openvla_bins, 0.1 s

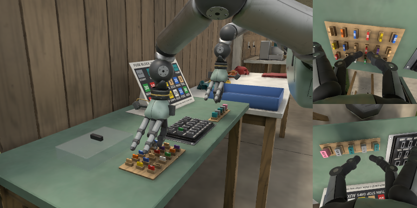R 298 -23 1159, -5 99 16, -53 11 -84, 21, tips 0 -20 145, 23 102 129, 0 18 146, -23 102 129. L 3 128 771, -5 99 16, 52 -11 85, 9, tips 0 14 144, 23 -101 131, 0 -13 146, -23 -103 129. Base. Camera 373, -1 -97 -26

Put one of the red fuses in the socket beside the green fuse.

128 128 128 128 128 128 41 128 128 128 128 128 128 128 128 128 128 128 128 128 131 129 128 128 128 19 128 128 128 128 128 128 128 128 128 128 128 128 128 128 128
